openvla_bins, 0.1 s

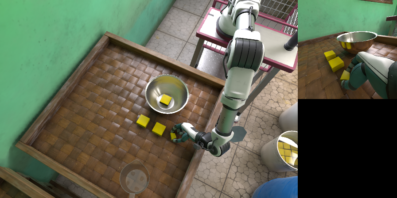R 125 182 1038, -63 44 64, -20 -89 42, 17, tips 15 25 124, 15 69 125, 6 44 74, -10 40 66. Camera 1725, 0 -43 -91

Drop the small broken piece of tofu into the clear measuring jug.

128 128 127 128 128 128 36 128 128 128 128 128 128 128 128 128 128 128 127
